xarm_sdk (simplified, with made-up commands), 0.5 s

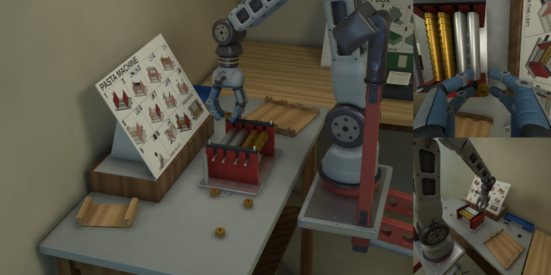R 683 -22 140, 1 15 -99, 100 -1 1, 26, tips 18 -21 147, 18 21 147, -18 22 146, -18 -21 147. Base. Camera 100 1615 976, 33 -82 -46, -94 -35 -5
arm.set_servo_cartesian([683.4, -22.1, 139.9, 179.7, -8.7, 89.5])
arm.set_gripper_position(176)
arm.move_thumb(18.4, -21.2, 146.7)
arm.move_index(18.4, 20.9, 146.7)
arm.move_middle(-18.4, 21.8, 146.4)
arm.move_ring(-18.4, -20.6, 146.8)
base.move(0.0, 0.0, 0.0)

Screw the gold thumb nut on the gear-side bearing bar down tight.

arm.set_servo_cartesian([684.3, -19.6, 137.6, 179.2, 0.0, 89.7])
arm.move_thumb(18.4, -21.2, 146.9)
arm.move_index(18.4, 21.2, 146.8)
arm.move_middle(-18.4, 21.6, 146.3)
arm.move_ring(-18.4, -20.8, 146.9)
base.move(0.1, 0.1, 0.0)
